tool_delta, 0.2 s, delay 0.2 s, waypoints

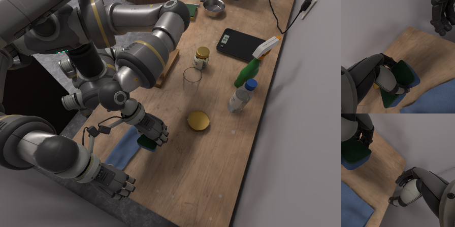R -132 530 44, 0 100 -1, 90 -1 -44, 39, tips 12 14 105, 18 65 105, 3 66 105, -10 66 102, -23 68 92. L -55 541 166, -2 100 1, -89 -2 45, 48, tips 14 -7 105, 17 -69 105, 3 -68 105, -11 -64 102, -24 -64 92. Camera 632, 1 90 43, 100 -1 0

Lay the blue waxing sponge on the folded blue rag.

R503501500500500501501t500500500i500500500m500499500r500499500l500499500 L538573533500500502483t499493499i500504499m500502500r500502500l500501500
